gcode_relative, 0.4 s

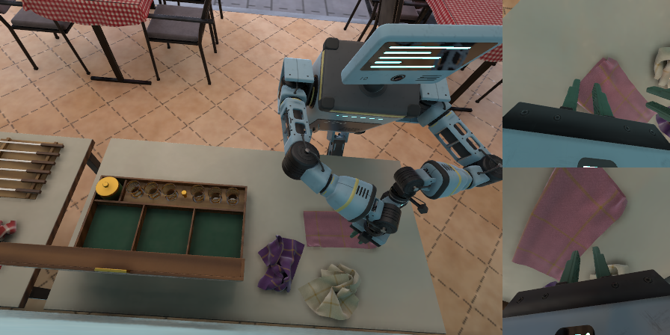R 561 20 79, 1 -2 -100, 59 81 -1, 25. L 478 142 68, 34 0 -94, 53 -83 19, 24. Base. Camera 847 -414 1022, -50 3 -86, -5 100 6

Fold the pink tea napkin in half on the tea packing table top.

T1 G91 G1 X-7.6 Y42.1 Z-9.1 A-1.5 B-0.5 C14.3 S28.0
T2 G91 G1 X-9.3 Y-4.6 Z-8.0 A4.0 B-2.0 C-11.8 S29.6
